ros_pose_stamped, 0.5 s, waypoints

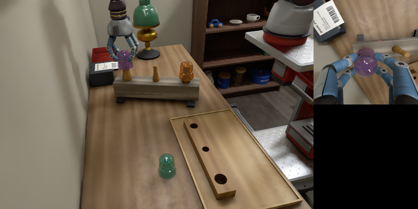R 860 -82 189, 0 0 -100, -91 41 0, 37, tips 19 -26 146, 18 27 145, -18 25 145, -18 -26 146. Base. Camera 896 782 566, -15 -79 -59, -98 21 -5
pose: {position: {x: 0.8600, y: -0.0825, z: 0.1891}, orientation: {x: -0.542, y: 0.840, z: 0.001, w: 0.002}}
gripper: {position: 0.0374}
thumb: {thumb_x: 0.0193, thumb_y: -0.0263, thumb_z: 0.1455}
index: {index_x: 0.0184, index_y: 0.0271, index_z: 0.1455}
middle: {middle_x: -0.0184, middle_y: 0.0248, middle_z: 0.1454}
ring: {ring_x: -0.0184, ring_y: -0.0261, ring_z: 0.1456}
base: {forward: 0.0000, left: 0.0000, turn_left: 0.000}

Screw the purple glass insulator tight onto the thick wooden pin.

pose: {position: {x: 0.8600, y: -0.0825, z: 0.1831}, orientation: {x: -0.541, y: 0.841, z: 0.000, w: 0.002}}
gripper: {position: 0.0227}
thumb: {thumb_x: 0.0179, thumb_y: -0.0073, thumb_z: 0.1390}
index: {index_x: 0.0204, index_y: -0.0014, index_z: 0.1355}
middle: {middle_x: -0.0164, middle_y: -0.0007, middle_z: 0.1364}
ring: {ring_x: -0.0164, ring_y: 0.0014, ring_z: 0.1356}
base: {forward: 0.0000, left: 0.0006, turn_left: 0.000}
